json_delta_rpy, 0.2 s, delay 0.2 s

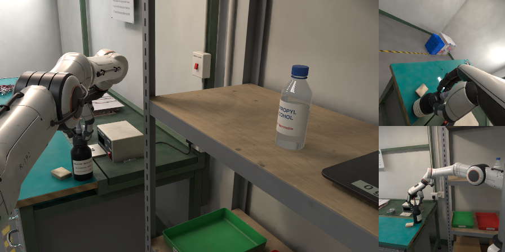R -225 799 168, -4 14 -99, -97 25 8, 37, tips 23 39 176, 34 97 178, 8 97 178, -14 60 79, -31 59 72. Camera 368 -183 625, -20 91 -36, 97 23 3

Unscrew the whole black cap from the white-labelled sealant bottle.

{"arm": {"position": {"x": 0.5, "y": 0.2, "z": 0.4}, "grip": 0.41, "thumb": {"thumb_x": 0.0, "thumb_y": -11.5, "thumb_z": -0.1}, "index": {"index_x": 0.2, "index_y": 6.8, "index_z": 0.1}, "middle": {"middle_x": 1.0, "middle_y": 7.6, "middle_z": 0.0}, "ring": {"ring_x": 0.2, "ring_y": -4.4, "ring_z": 4.3}, "little": {"little_x": -0.6, "little_y": -1.0, "little_z": 2.0}}}
